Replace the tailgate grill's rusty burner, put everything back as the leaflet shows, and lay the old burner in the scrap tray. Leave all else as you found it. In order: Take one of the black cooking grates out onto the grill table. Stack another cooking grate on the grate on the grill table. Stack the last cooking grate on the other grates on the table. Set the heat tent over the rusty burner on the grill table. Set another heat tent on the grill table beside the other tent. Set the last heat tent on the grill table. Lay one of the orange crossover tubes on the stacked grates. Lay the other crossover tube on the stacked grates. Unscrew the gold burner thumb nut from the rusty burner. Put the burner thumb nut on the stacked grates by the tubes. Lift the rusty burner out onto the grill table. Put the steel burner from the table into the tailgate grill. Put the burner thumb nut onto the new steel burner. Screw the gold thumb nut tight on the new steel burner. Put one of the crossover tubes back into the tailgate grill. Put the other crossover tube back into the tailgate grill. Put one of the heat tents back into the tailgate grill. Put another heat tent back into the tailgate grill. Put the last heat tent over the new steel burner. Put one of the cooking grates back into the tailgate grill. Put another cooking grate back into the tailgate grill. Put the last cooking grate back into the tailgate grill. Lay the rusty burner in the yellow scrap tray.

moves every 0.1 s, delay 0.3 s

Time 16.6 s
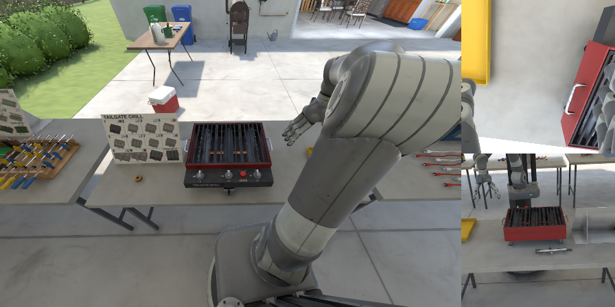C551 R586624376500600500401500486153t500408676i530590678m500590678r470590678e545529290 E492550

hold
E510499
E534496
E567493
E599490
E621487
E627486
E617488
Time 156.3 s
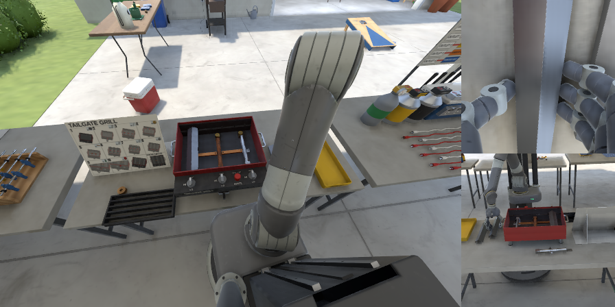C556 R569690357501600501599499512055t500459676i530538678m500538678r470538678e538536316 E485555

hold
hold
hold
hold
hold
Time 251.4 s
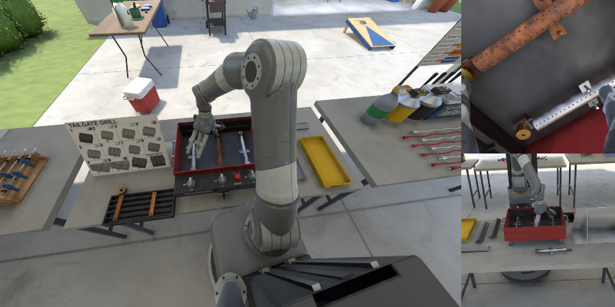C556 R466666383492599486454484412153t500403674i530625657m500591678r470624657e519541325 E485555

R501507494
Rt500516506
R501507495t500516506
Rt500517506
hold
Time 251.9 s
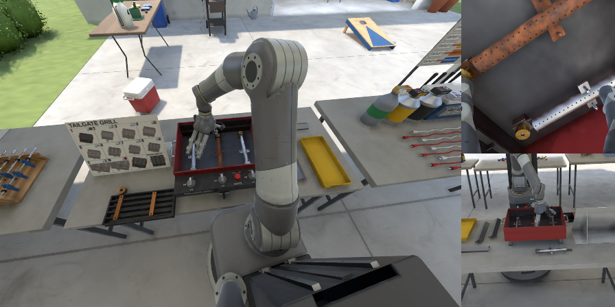C556 R467666382492599487455485412153t500405675i530625657m500591678r470624657e520541325 E485555

hold
R500508493
R501508492t500516506
R502507492t500517506
R503507493
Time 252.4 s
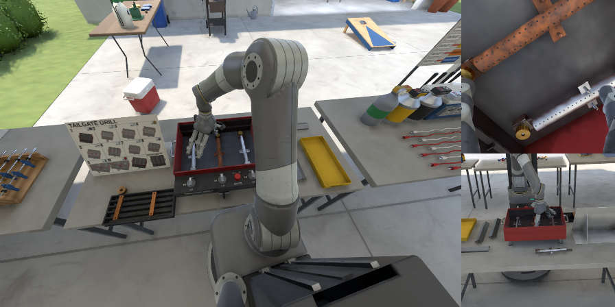C556 R467666382492599487455485412153t500406675i530625657m500591678r470624657e520541325 E485555

R503508493
R504508493t500517506
hold
hold
hold
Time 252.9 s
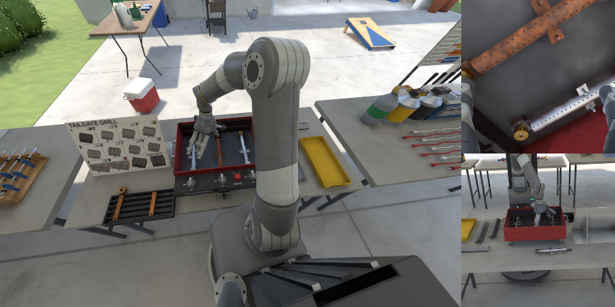C556 R468666381492599487456485412153t500407676i530625657m500591678r470624657e520540324 E485555

R503508494
R505507494
R507507494
R507507495
R508508495
R509508495t500514505
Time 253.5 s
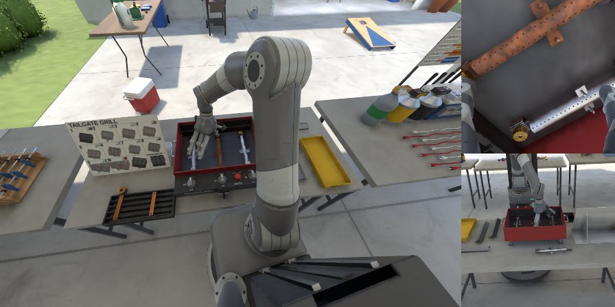C556 R468666381492599487457485411153t500408676i530625657m500591678r470624657e521540323 E485555

R510508496
R510508497t500512505
R510509498t500511504
R510509498t500509503
R510510499t500507502
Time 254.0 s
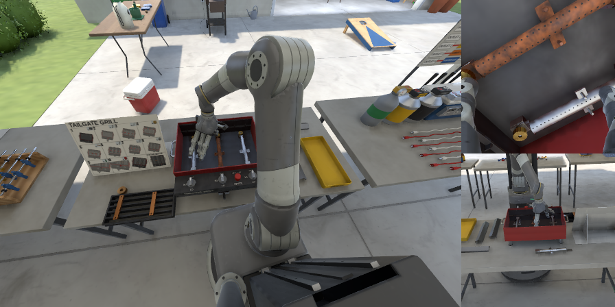C556 R469665381492599488459485410153t500411678i530625657m500591678r470624657e522540323 E485555

R510510500t500505501
R509510501t500502501
R509511501t500499500
R508511502t500497499
R507512503t500494498
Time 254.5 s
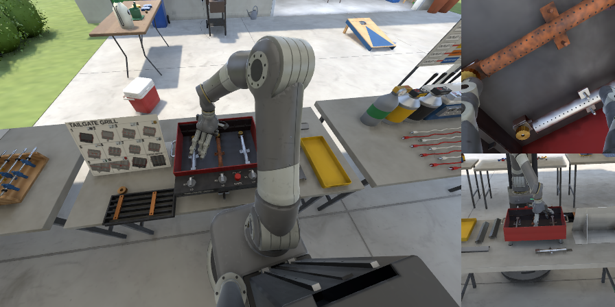C556 R470665383492599488459485410152t500416679i530625657m500591678r470624657e522540324 E485555

R507512503t500491497
R506512503t500488495
R505512504t500486494
R504512504t500484493
Rt500482492
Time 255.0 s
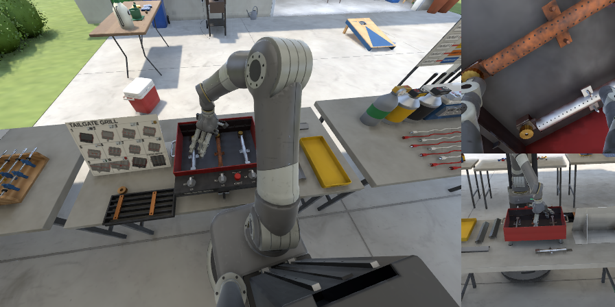C556 R470665384492599488457485411149t500419680i530625657m500591678r470624657e522541325 E485555

R505512504
Rt500482492
hold
hold
R505511505
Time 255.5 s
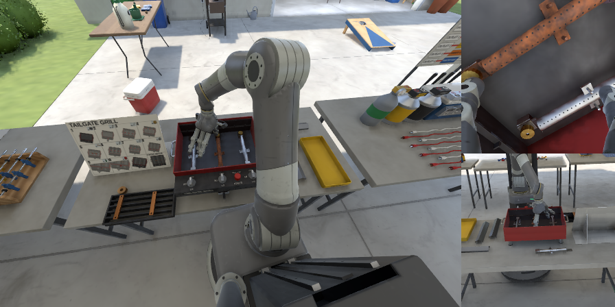C556 R469665385492599487455485412151t500417679i530625657m500591678r470624657e521541326 E485555

R503511506
R501511506
R501511506t500483494
R500511505
R499511505t500484494
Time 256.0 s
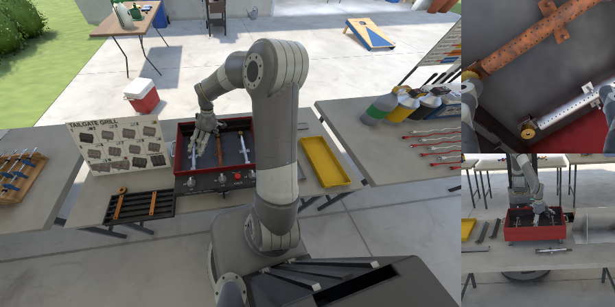C556 R468665385493599486453484413152t500416678i530625657m500591678r470624657e520541327 E485555

R499511505
R499511505t500484492
R499510503t500484492
R499510502t500484492
R499509501t500487493
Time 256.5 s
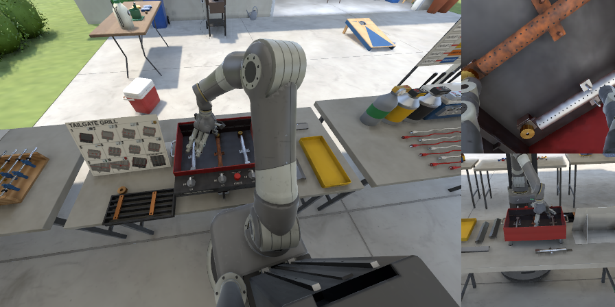C556 R467665384493599486451485414153t500412678i530625657m500591678r470624657e519542327 E485555

R500506498
Rt500496498
Rt500499500
R500505501t500502501
Rt500503502
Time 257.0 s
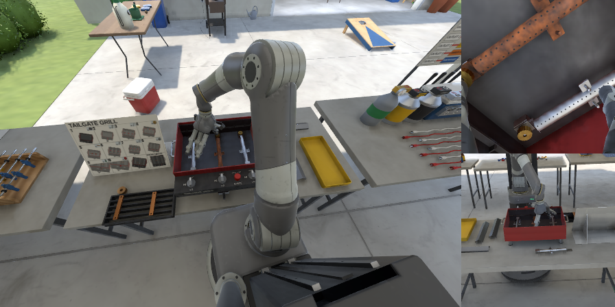C556 R467666383492599485453483414153t500399671i530625657m500591678r470624657e520542326 E485555

R500505501t500505502
R500500501t500506503
R500494500t500507503
R500489499t500507503
R501486500t500509503m500495501
R503491503501504502500t500508501m500494500
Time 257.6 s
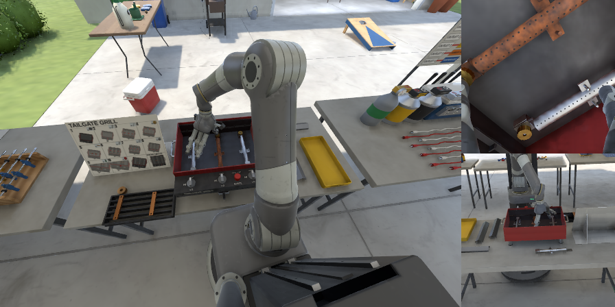C556 R467665383492598484453482414153t500402673i530625657m500591678r470624657e520542326 E485555

R506497506504510503500t500510500m500491500
R507499507505512503500t500509500m500495500
R507498507506511503500t500507502i500498502m500488503r500497503
R507499507506511503500t500500499i500499500m500497500r500501500
R508499508506512503500t500507499m500490499
